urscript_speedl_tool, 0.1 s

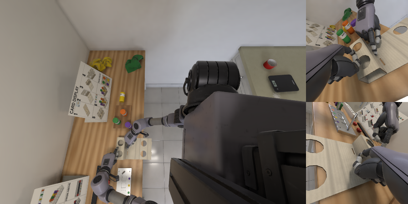R -166 974 19, -7 99 -8, -68 -11 -73, 0, tips 33 78 94, 26 110 121, 5 40 64, -11 38 59, -27 36 54. L -272 921 -96, 0 100 1, 3 1 -100, 0, tips 33 -78 95, 27 -114 120, 5 -40 64, -11 -37 59, -27 -36 54. Base. Camera 1854, 0 94 34, 100 0 0

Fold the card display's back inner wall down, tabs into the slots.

speedl(in_tool([0.000, 0.000, 0.000, 0.00, 0.00, 0.00]), a=5) # right
rq_move(255) # right
set_thumb([0.000, 0.000, 0.000]) # right
set_index([0.000, 0.000, 0.000]) # right
set_middle([0.000, 0.000, 0.000]) # right
set_ring([0.000, 0.000, 0.000]) # right
set_little([-0.002, 0.002, 0.010]) # right
speedl(in_tool([0.000, 0.000, 0.000, 0.00, 0.00, 0.00]), a=5) # left
rq_move(255) # left
set_thumb([0.000, 0.000, 0.000]) # left
set_index([0.000, 0.000, 0.000]) # left
set_middle([0.000, 0.000, 0.000]) # left
set_ring([0.000, 0.000, 0.000]) # left
set_little([0.000, 0.000, 0.000]) # left
set_base([0.000, 0.000, 0.00])
